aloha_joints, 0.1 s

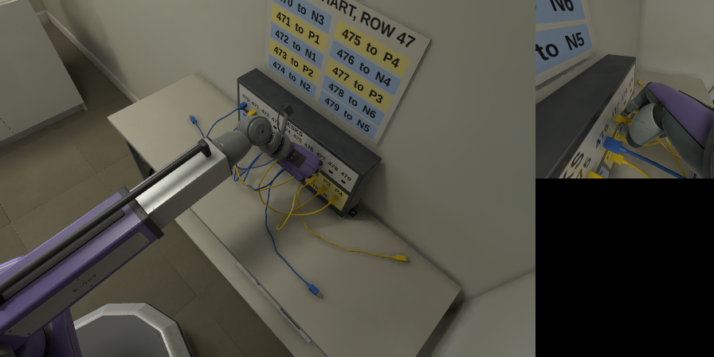R joints -12 96 175 -38 -62 107, 846 65 162, 59 19 -78, 27 -96 -4, 0, tips 11 39 119, 16 63 122, 7 33 70, -8 28 64, -17 31 57. Torso joints 542. Base. Camera 420 -312 873, 33 46 -82, 85 -52 5
[-0.202, 1.679, 0.175, -0.658, -1.090, 1.876, 0.00, 0.011, 0.039, 0.119, 0.016, 0.063, 0.122, 0.007, 0.033, 0.070, -0.008, 0.028, 0.064, -0.017, 0.031, 0.057, 0.542, 0.000, 0.000, 0.000]

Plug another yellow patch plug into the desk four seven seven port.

[-0.203, 1.673, 0.181, -0.655, -1.077, 1.878, 0.00, 0.019, 0.066, 0.105, 0.022, 0.030, 0.108, 0.007, 0.033, 0.070, -0.008, 0.028, 0.063, -0.017, 0.031, 0.057, 0.542, 0.000, 0.000, 0.000]
